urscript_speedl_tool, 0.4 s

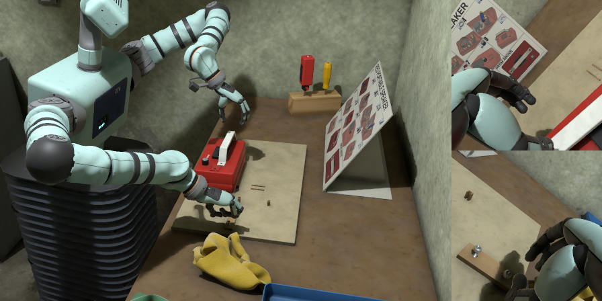R -8 722 897, 18 97 15, 96 -14 -25, 10, tips 14 24 90, 15 56 91, 5 37 62. L 13 596 1199, 0 100 1, -97 0 22, 40, tips 12 -13 105, 20 -66 105, 5 -66 105. Base. Camera 769, -1 50 86, 100 1 0

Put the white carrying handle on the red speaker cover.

speedl(in_tool([-0.001, 0.000, 0.000, 0.00, 0.00, 0.00]), a=5) # right
rq_move(224) # right
set_thumb([0.000, 0.000, 0.000]) # right
set_index([0.000, 0.000, 0.000]) # right
set_middle([0.000, 0.000, 0.000]) # right
speedl(in_tool([0.055, 0.023, 0.036, -0.01, 0.00, 0.03]), a=5) # left
rq_move(127) # left
set_thumb([0.000, 0.000, 0.000]) # left
set_index([0.000, 0.000, 0.000]) # left
set_middle([0.000, 0.000, 0.000]) # left
set_base([0.000, 0.000, 0.000])
